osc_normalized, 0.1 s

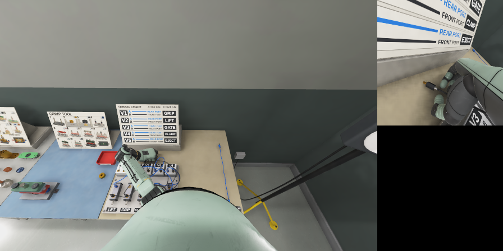R 556 283 10, 5 3 -100, 51 -86 0, 9, tips 22 36 129, 23 77 131, 8 53 90, -13 49 80. Base. Head 0 49. Camera 108 0 903, 66 0 -75, 0 -100 0

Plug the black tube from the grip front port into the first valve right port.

[0.001, 0.001, 0.005, 0.000, 0.000, 0.000, 0.91, 0.000, 0.019, 0.000, 0.006, -0.019, 0.000, 0.000, 0.000, 0.000, 0.000, 0.000, 0.000, 0.000, 0.000, 0.000, 0.000, 0.000]
